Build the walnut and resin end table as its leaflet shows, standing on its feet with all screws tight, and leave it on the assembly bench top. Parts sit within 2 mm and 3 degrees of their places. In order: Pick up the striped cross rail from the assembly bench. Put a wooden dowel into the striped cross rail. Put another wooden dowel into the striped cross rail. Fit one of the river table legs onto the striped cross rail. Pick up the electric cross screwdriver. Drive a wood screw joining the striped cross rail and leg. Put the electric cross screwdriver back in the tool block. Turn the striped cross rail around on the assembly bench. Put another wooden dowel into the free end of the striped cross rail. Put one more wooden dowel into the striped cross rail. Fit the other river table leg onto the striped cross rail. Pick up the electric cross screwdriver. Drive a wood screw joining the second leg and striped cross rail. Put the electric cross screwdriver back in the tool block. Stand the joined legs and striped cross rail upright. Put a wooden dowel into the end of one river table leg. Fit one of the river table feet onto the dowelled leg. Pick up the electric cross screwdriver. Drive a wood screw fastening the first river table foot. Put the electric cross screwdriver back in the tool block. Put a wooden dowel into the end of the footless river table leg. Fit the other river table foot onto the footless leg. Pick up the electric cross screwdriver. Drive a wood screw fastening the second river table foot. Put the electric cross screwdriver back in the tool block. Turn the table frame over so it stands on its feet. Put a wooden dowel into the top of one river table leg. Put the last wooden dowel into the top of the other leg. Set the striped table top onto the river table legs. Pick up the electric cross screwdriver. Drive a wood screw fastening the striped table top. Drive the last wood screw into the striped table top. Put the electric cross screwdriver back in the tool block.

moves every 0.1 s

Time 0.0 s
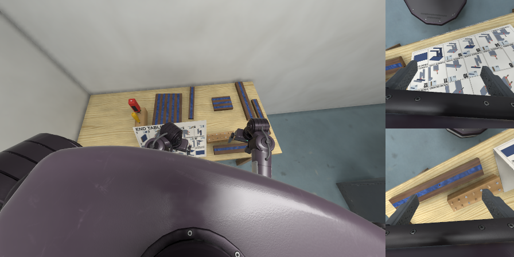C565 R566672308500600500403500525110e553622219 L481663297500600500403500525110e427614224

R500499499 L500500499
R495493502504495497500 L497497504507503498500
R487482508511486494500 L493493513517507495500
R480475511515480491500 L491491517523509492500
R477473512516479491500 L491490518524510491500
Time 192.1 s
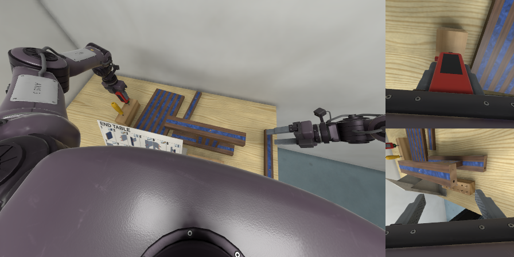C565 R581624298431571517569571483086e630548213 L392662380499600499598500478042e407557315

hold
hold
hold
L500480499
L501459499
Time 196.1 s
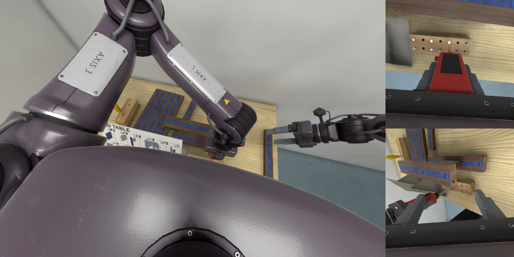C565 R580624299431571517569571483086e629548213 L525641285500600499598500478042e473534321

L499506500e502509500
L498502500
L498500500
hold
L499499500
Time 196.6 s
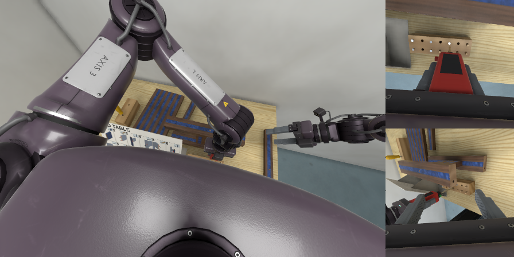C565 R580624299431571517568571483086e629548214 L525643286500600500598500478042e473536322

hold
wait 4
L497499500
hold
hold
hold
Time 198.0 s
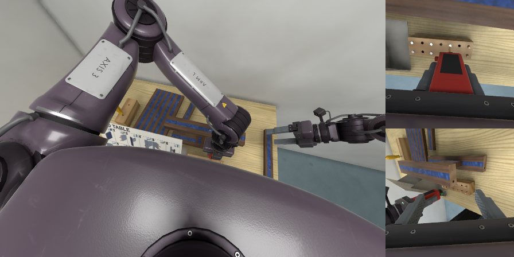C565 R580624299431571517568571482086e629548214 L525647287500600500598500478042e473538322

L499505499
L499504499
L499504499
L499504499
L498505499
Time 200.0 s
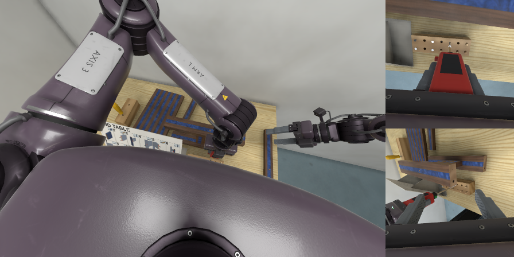C565 R580624299431571517568571483086e629548214 L525637286500600500598500478042e470533322

L499493500
hold
hold
L499482499
L498464500e491477497
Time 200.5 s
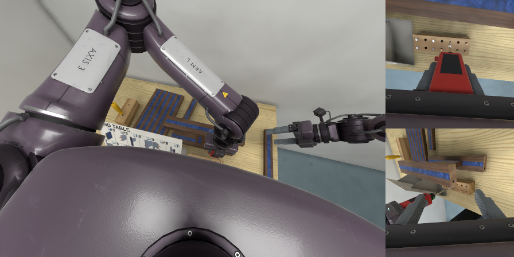C565 R580624299431571517568571482086e629548214 L525633286500600500598500478042e469531322

L497452505
L497447510
L497446514e479459488
L497446518e479458484
L496446521e477462482
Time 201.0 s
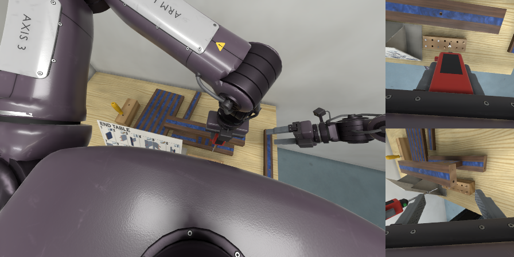C565 R580624299431571517568571483086e629548214 L524605293500600500598500478042e458511317

L495448524e478465480
L495451529e481470481
L494458532501500500500e485473479
L494479531e492484486
L495501526e498498498
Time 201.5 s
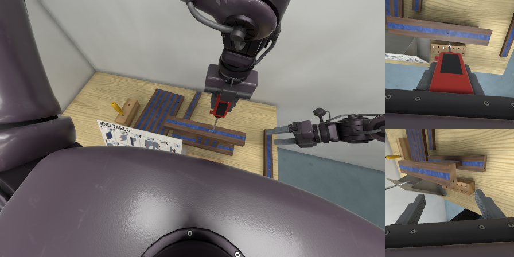C565 R580624299431571517568571483086e630548214 L522583309500600500598500478042e448496308

L496513515e502506505
L498515505e504507506
L498511499e504505505
L498506497e503503503
L498502498e502502501
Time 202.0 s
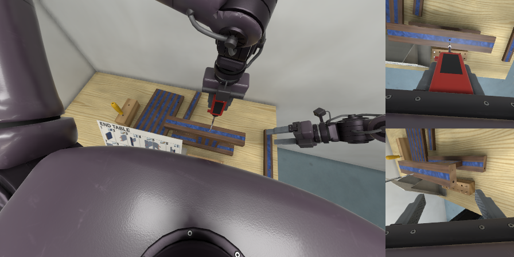C565 R580624298431571517568571483086e629548213 L521590313500600501598500478042e448499310

L498501499e502501500
hold
hold
hold
L499498498
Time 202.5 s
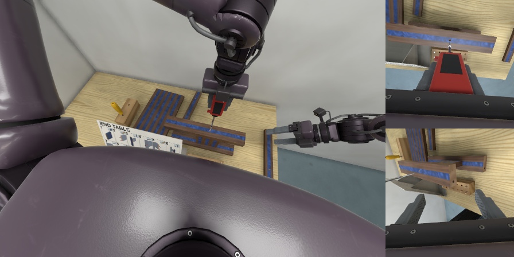C565 R580624299431571517568571482086e629548213 L521591313500600500598500478042e448499310

hold
hold
L499502502
L499505504
L499506502
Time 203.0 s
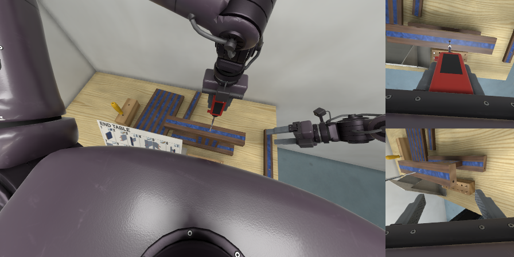C565 R580624299431571517568571483086e629548214 L521592314500600500598500478042e449499310

L499506500
L498506499
L498505499
L498504499
L499504499
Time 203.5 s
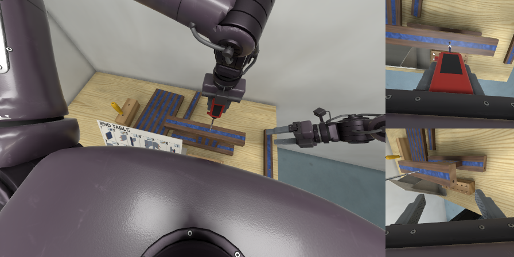C565 R580624299431571517568571483086e629548214 L521596314500600500598500478042e449501312

L499503499
L498502499
hold
hold
hold
L499500499
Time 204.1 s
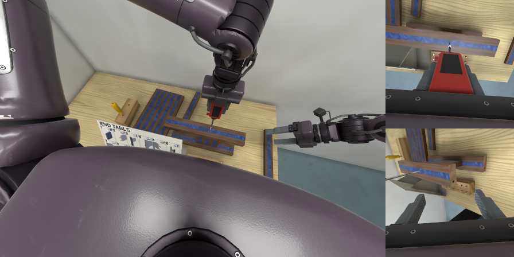C565 R580624299431571517568571483086e629548213 L521597314500600500598500478042e450502312

L499503499
L499505499
L499506499
L498505499
L498505499
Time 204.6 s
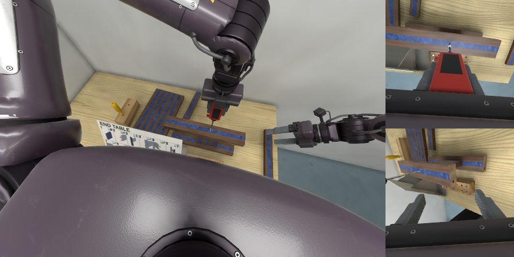C565 R580624299431571517568571482086e629548213 L521601314500600500598500478042e450504313

L498505499
L498505499
L498505499
L499505499
L499505499
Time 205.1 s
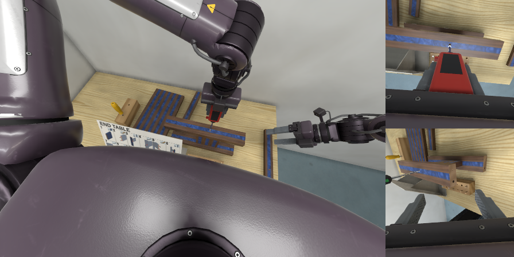C565 R580624299431571517568571483086e629548213 L521604314500600501598501478042e451505315

L499505499
L498508499
L498510499
L498512499
L497514499
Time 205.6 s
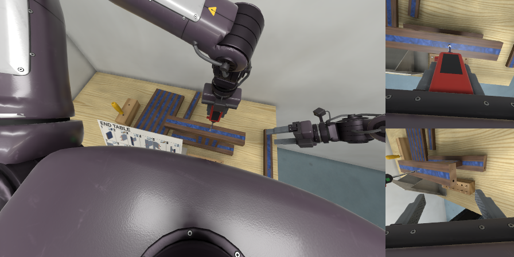C565 R581624299431571518568571483086e630548215 L522605315500600502598500479042e452506316

hold
L497514499
hold
L497515499
hold
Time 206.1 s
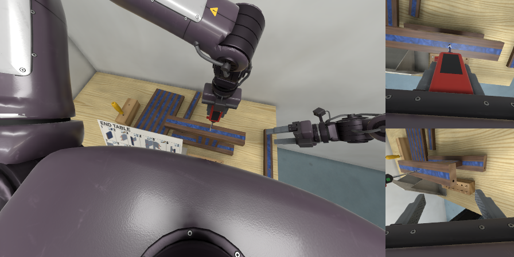C565 R581624299431571517568571483086e630548215 L522605315499600501598501479042e453506316

hold
hold
hold
L498514499
hold
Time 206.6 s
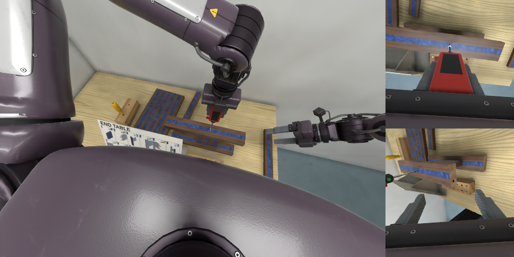C565 R581624299431571517568571483086e630548215 L522606315499600501598501479042e453506316

L498514498
hold
L498514499
L498514499
hold
